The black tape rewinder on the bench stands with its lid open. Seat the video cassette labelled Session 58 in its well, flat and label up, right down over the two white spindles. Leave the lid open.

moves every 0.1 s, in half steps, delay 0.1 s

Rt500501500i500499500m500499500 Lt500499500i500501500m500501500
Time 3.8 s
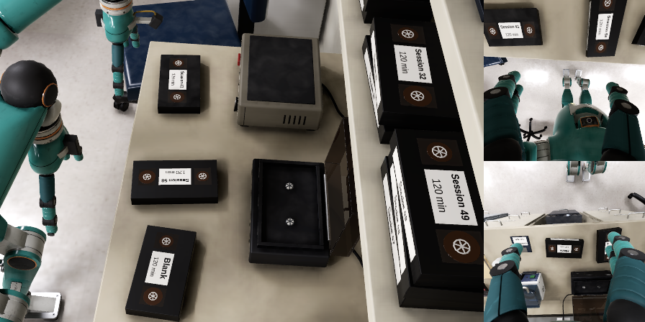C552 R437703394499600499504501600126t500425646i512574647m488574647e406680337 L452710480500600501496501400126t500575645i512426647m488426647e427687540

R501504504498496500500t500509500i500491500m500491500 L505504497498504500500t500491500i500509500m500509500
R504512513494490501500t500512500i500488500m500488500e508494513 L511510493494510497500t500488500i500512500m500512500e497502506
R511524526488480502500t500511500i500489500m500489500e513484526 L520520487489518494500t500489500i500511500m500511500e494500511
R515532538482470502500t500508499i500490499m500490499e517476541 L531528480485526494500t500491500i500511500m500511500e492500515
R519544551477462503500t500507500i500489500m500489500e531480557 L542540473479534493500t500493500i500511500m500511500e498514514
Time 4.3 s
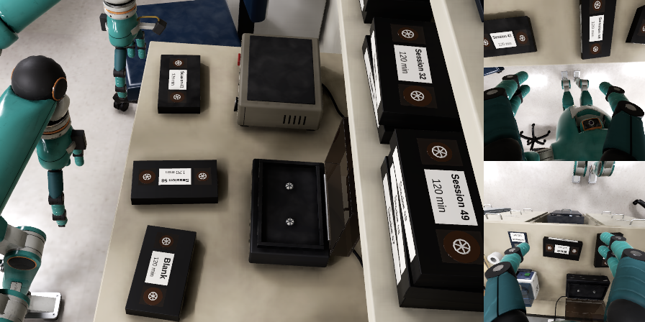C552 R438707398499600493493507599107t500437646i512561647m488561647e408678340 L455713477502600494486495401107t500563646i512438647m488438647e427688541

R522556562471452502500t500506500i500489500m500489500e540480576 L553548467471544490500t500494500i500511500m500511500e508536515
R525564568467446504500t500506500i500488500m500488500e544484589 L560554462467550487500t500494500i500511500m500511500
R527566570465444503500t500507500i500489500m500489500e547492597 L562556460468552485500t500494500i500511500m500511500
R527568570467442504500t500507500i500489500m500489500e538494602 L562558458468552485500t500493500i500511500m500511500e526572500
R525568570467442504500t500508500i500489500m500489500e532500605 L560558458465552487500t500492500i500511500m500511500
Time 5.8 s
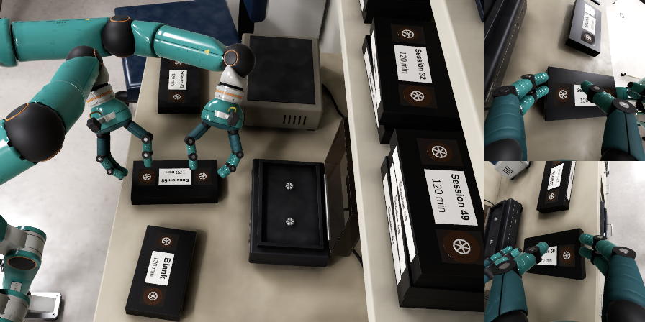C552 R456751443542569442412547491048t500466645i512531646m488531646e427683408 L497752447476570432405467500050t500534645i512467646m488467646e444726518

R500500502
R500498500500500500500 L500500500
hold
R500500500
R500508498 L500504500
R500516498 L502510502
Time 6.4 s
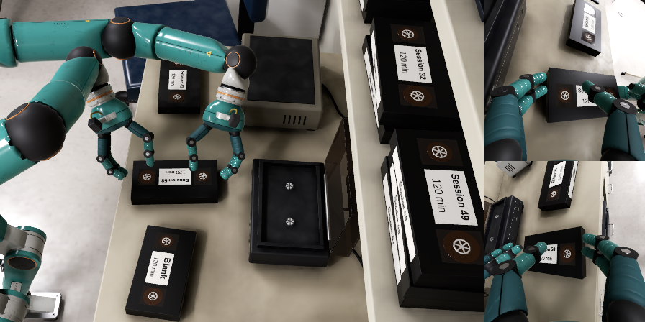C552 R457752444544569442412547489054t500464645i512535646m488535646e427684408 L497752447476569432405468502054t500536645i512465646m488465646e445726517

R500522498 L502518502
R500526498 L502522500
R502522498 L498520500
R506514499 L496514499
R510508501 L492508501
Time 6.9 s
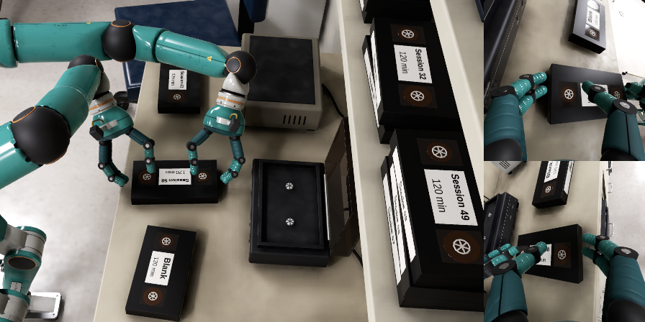C552 R457757443544569442412547489054t500464645i512535646m488535646e429687409 L497757447476569432405468502054t500536645i512465646m488465646e444728517

R512504502 L488502500
R512500500 L488500500
R510500499 L490498501
R508500499 L492500499
Rm500497500
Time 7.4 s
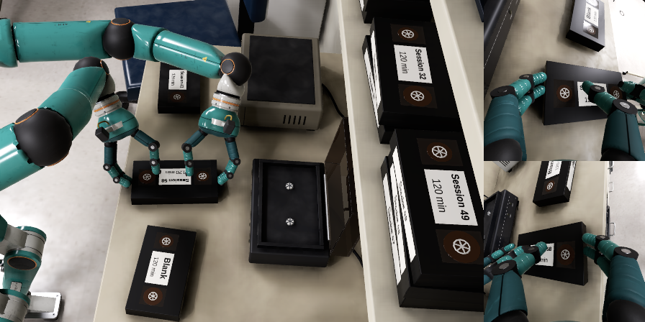C552 R460758444544569442412547489056t500464645i512535646m488538646e429688409 L495757447476570432405469501056t500536645i512465646m488462647e444730521

Rm500496500 Lm500505500
Rm500495500 Lm500506500
Rm500494500 Lm500507500
R504488499 L498490500m500508500
R506470497500498500500m500493500 L498470500500498500500m500509500
R511446491500490498500m500492500 L500446502498490500500
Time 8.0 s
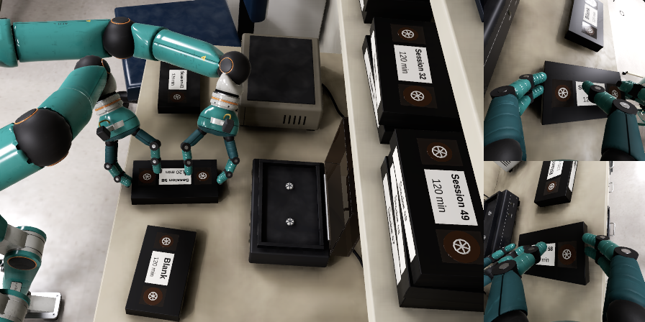C552 R460757443544569442412546489057t500464645i512535646m488540647e429687409 L495756447476570432405469501056t500536645i512465646m488460647e444730521

R516428484500478498500m500490500 L505428507498478502500m500511499
R524430475500470498500m500489499 L511428508500472502500m500512499
R532444470500466498500m500488499 L515444508500468500500m500513498
R539460467500466498500m500487499 L517460506500466500500m500514498
R541468469500464498500m500486498e490478428 L519470507498464502500m500515498
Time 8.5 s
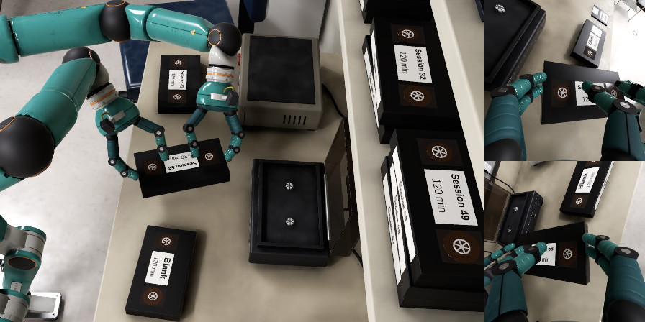C552 R466741438556569455417546468057t500464645i512535646m488541647e426678396 L498740449494570428407469478057t500536645i512465646m488460647e442723528

R545474468500464498500m500485498 L520476503498464502500m500515498
R549478466500464498500m500484498 L518480500498464502500m500516498
R553484467500464498500m500484498 L519484497500464502500
R557486467500462498500m500484498 L521488497500466502500m500517497
R561488470501462496500m500483498 L521488493498466500500m500518497
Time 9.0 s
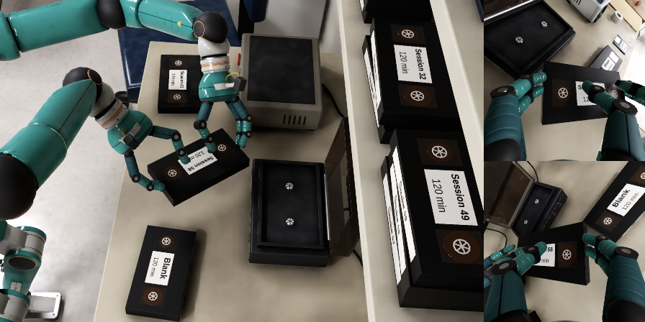C552 R479736429567570475432545443056t500464645i512535646m488539647e424675375 L505735451518570430420469448056t500536645i512465646m488461647e439719535

R563490470503462496500 L521490491498464500500m500518497
R567492471502462498500m500482497e487520432 L524492489498464502500m500519497
R571492471502462498500m500481497 L524494485498466502500
R572494474503464496500 L527496481498466500500m500519497
R574496476503464496500m500481497 L529498478498464500500m500519497e505476478
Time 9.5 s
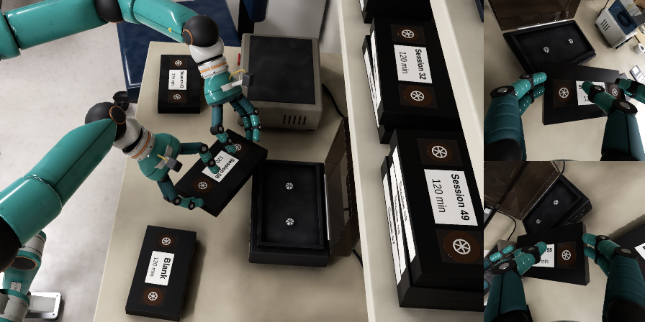C552 R496735420571570499455545423056t500464645i512535646m488538647e421681356 L514734451540569440442469425055t500536645i512465646m488462646e439715535

R580496475502462498500 L532498476498464502500m500520497
R584496475503460496500m500481497 L534498474498466502500
R590500478503462496500m500481497 L541502469498466500500m500520497
R594500481503462496500m500481497 L547504468498466500500
R595504485502464498500m500481497 L551506467498468500500m500520496
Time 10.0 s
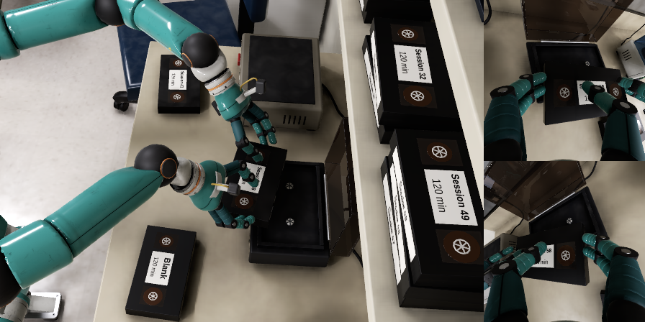C552 R518736412567570523482545412055t500464645i512535646m488537647e423690348 L525735447558570457470469410055t500536645i512465646m488463647e441710527

R595506487504470499500 L553508467498472500500
R580510493505478497500 L550510471498478500500
R556510502503486496500 L541510477498488498500
R533506509502492498500 L525506483498494498500
R514502514 L508500487m500518497
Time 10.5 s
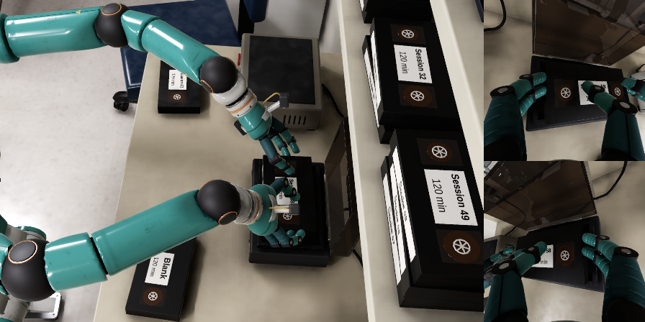C552 R539738407562570536501545411054t500464645i512535646m488535647e433704358 L539738443565570470490469405054t500536645i512465646m488465646e444710509

L500496488
R498496516
hold
R496498516504500499500 L500498488496504499500m500517497
R494502517504504499500 L502502488496508499500
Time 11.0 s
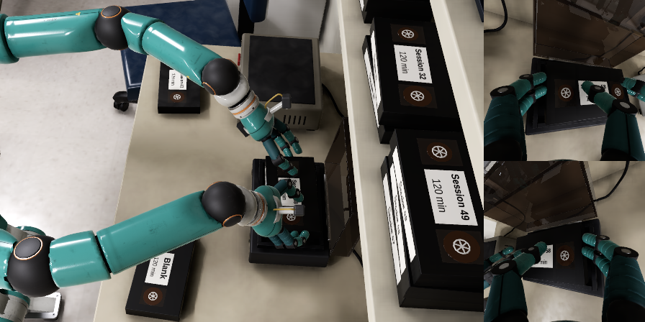C552 R540739407562570537501545411054t500464645i512535646m488535647e434705360 L540738444566570471491470405054t500536645i512465646m488465646e444710507

R494508517504506501500 L501506490498508500500
R496510518 L500510488498506500500
R498512516 L498514488
R498516514502500498500 L496514485m500516497
R498514514m500483496 L496512485m500516498
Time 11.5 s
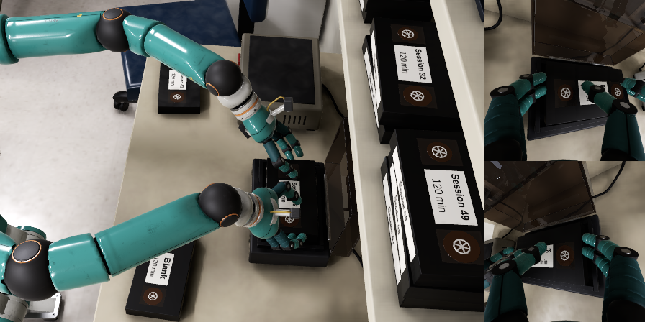C552 R539742407563570534498546411054t500464645i512535646m488535647e433706359 L541742444564570468487469406054t500536645i512465646m488465646e445713507

R498510514 L496510487
R498506516 L498506488
Rm500485497
L496498487
hold
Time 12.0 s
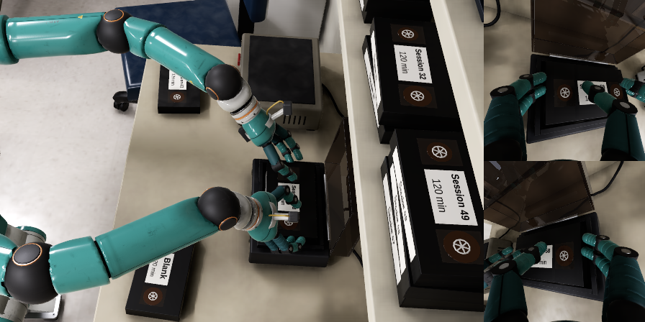C552 R539745407564569534498546411054t500464645i512535646m488534646e433707358 L541744444564570468487469406054t500536645i512465646m488464647e445714508

Rm500486498
R498496512t500492500i500508500m500495499 L497498490t500509500i500491500m500509498
R497496506t500485500i500515500m500504501 L499496496t500515500i500485500m500500499
R498492500m500507501 L498492502t500514500i500486500m500497500
R497484494m500508501 L499486510m500494500
R494472487t500496500m500509500 L496472516m500492500
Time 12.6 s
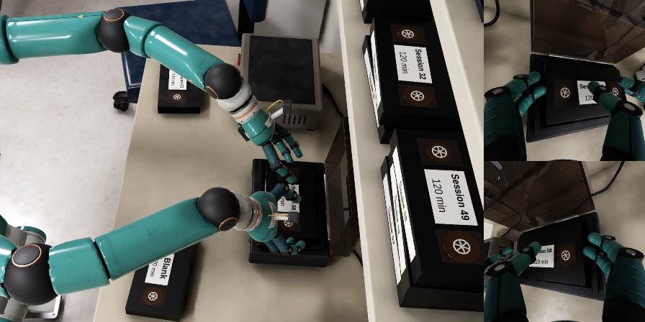C552 R539744407563569535499546411073t500452646i512546647m488539647e433707357 L540743444564569467486469406073t500548646i512453647m488463646e445714509

R486456484m500509500 L487454518m500489500
R470442484m500507499e476460472 L471442518m500491500
R447436487 L449436515m500493500
R429444490 L431442515
R420456493 L421454513
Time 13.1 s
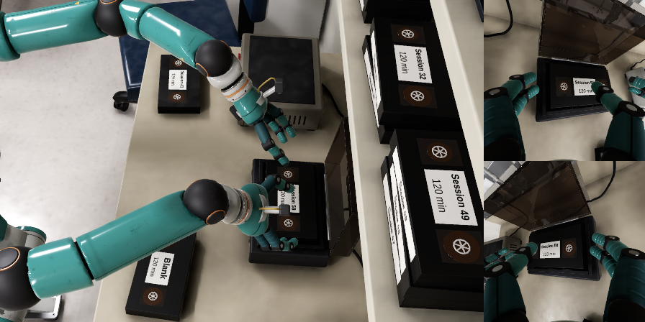C552 R532732403564569535499547412084t500449646i512550646m488549647e427699351 L534731448564569467486468406083t500551645i512450647m488451647e443707517

R420468495m500501500 L420470509
R426478498 L426478508
R440488498 L441488506
R458494498 L459494504e487484522
R478496501 L475498503
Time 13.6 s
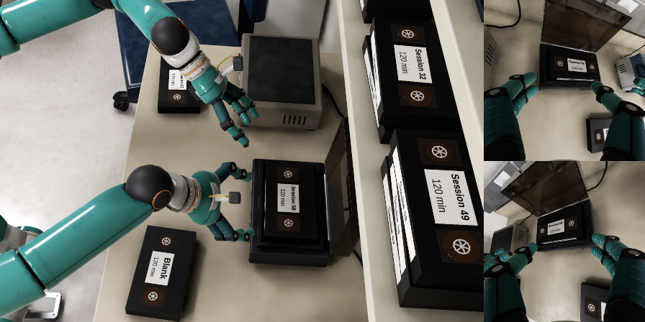C552 R513724402564568535498547412084t500449646i512550646m488550646e415692337 L515722451565569467486468406084t500551645i512450646m488450647e437701531

R492500501 L490498501500502500500
hold
hold
hold
hold
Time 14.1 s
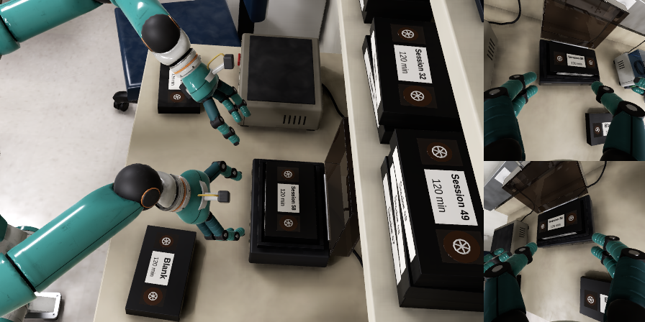C552 R509723402564569535498547412085t500449646i512550646m488550646e413691335 L510722451564569467485468406084t500551645i512450646m488450647e436700533

hold
hold
hold
hold
hold
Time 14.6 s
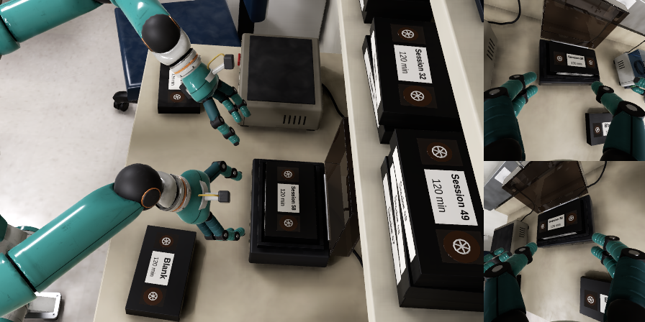C552 R509723402563569535498547412085t500449646i512550646m488550646e413691335 L510722451564569467485468406084t500551645i512450646m488450647e436700533

hold
hold
hold
hold
hold
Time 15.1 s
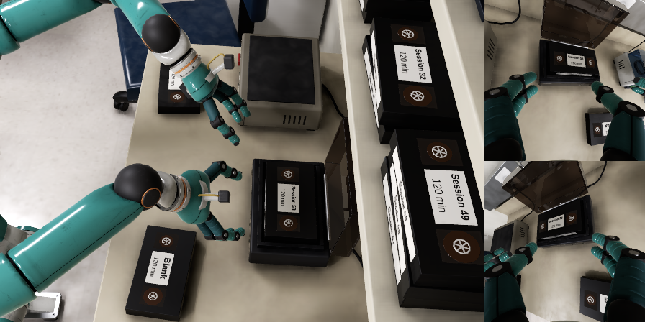C552 R509723402563569535498547412085t500449646i512550646m488550646e413691335 L510722451564569467485468406084t500551645i512450646m488450647e436700533

done
